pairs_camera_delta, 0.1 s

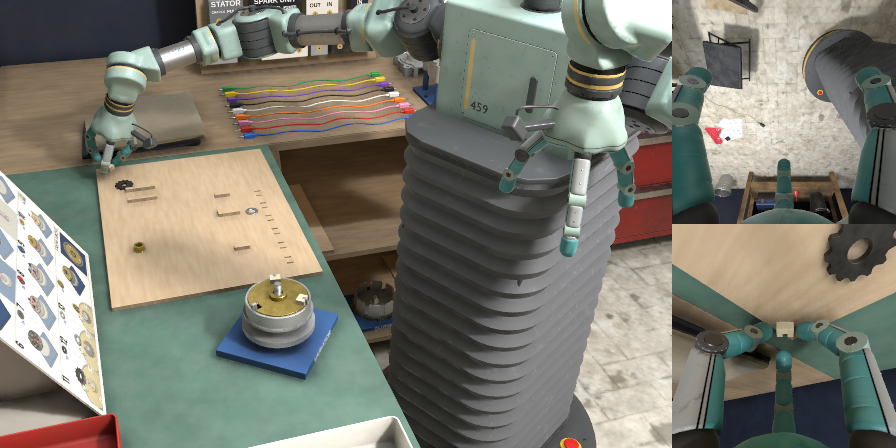R -502 -136 1653, -36 69 63, -77 15 -62, 29, tips 0 -22 146, 19 11 147, -20 11 147. L 277 -20 904, -2 84 54, -73 -38 57, 142, tips 0 82 147, 71 -41 147, -71 -41 147. Base. Camera 1601, 2 -84 -54

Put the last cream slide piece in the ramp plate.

R: position x=+0 y=+1 z=+1 grip=-1 thumb thumb_x=+0 thumb_y=+2 thumb_z=+0 index index_x=-2 index_y=-2 index_z=+0 middle middle_x=+2 middle_y=-1 middle_z=+0 | L: position x=+0 y=+0 z=+0 rotation rx=+0.0 ry=+0.0 rz=+0.1
